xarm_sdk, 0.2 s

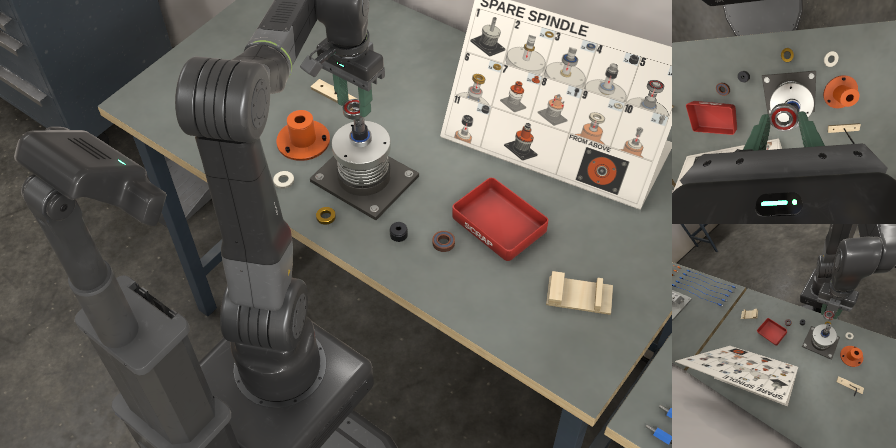R 437 110 243, -1 0 -100, 0 100 0, 41. Base. Camera -405 -671 1349, 43 45 -78, 64 -77 -9
arm.set_servo_cartesian([436.7, 110.3, 243.0, -179.9, -0.4, -179.9])
arm.set_gripper_position(313)
base.move(0.0, 0.0, 0.0)

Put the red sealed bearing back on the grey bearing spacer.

arm.set_servo_cartesian([461.3, 125.8, 240.5, -180.1, -0.3, -179.9])
arm.set_gripper_position(241)
